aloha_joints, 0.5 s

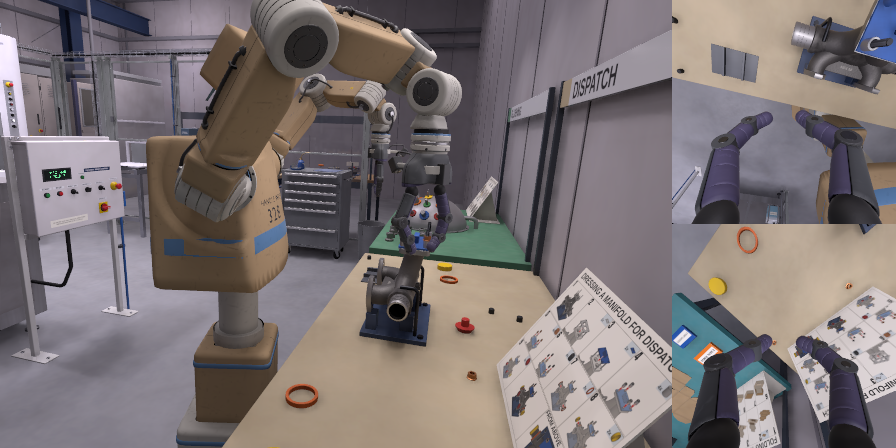R joints 152 29 -138 99 -74 48 113, 375 -319 352, 0 0 -100, 86 51 0, 27, tips 0 -22 145, 0 22 146. L joints 151 29 -137 98 -75 48 -127, 375 320 353, 0 0 -100, 0 -100 0, 26, tips 0 22 146, 0 -21 147. Torso joints 567. Base. Camera 221 -953 523, 2 98 -22, 100 -1 4
[2.641, 0.512, -2.393, 1.713, -1.310, 0.836, -2.213, 0.21, 0.000, 0.022, 0.146, 0.000, -0.021, 0.147, 2.651, 0.509, -2.411, 1.721, -1.284, 0.842, 1.977, 0.22, 0.000, -0.022, 0.145, 0.000, 0.022, 0.146, 0.567, 0.000, 0.000, 0.000]

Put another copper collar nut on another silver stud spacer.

[2.640, 0.511, -2.393, 1.711, -1.310, 0.837, -2.214, 0.21, 0.000, 0.022, 0.146, 0.000, -0.021, 0.147, 2.547, 0.600, -2.418, 1.772, -1.236, 0.699, 1.758, 0.22, 0.000, -0.022, 0.145, 0.000, 0.022, 0.146, 0.567, 0.000, 0.000, 0.000]
